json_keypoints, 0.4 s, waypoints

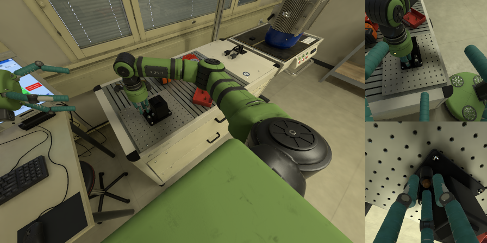R 526 -121 61, 0 0 -100, 93 -37 0, 23. L 466 44 305, -17 -89 -43, -92 -2 39, 102. Camera 107 -42 522, 45 -34 -83, -60 -80 0
{"right": {"points": [525.9, -120.4, 181.3, 506.0, -112.8, 61.3, 545.9, -128.5, 61.3]}, "left": {"points": [485.7, 150.2, 356.1, 409.6, 42.6, 328.6, 521.7, 44.7, 280.5]}}

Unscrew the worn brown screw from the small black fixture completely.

{"right": {"points": [525.4, -121.8, 181.2, 516.3, -107.6, 61.1, 534.5, -136.3, 61.2]}, "left": {"points": [485.4, 149.8, 356.2, 409.3, 42.2, 328.7, 521.4, 44.3, 280.7]}}
